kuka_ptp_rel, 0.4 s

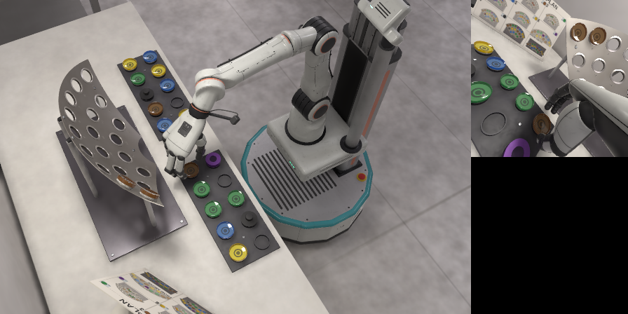R joints -5 -2 94 -5 60 -36, 619 105 908, 1 0 -100, 94 34 1, 61, tips 21 26 176, 34 107 178, 9 108 178, -14 57 94, -30 56 84. Torso joints 203. Base. Camera 887 903 2254, -26 -47 -84, -88 48 0

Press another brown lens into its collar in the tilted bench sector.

PTP_REL {A1 0.02, A2 -0.08, A3 2.77, A4 1.44, A5 -3.15, A6 0.22}
GRIP(47.3)
SET_thumb({thumb_x 0.1, thumb_y 2.7, thumb_z 0.0})
SET_index({index_x 0.0, index_y -6.3, index_z 0.0})
SET_middle({middle_x 0.0, middle_y -5.2, middle_z 0.0})
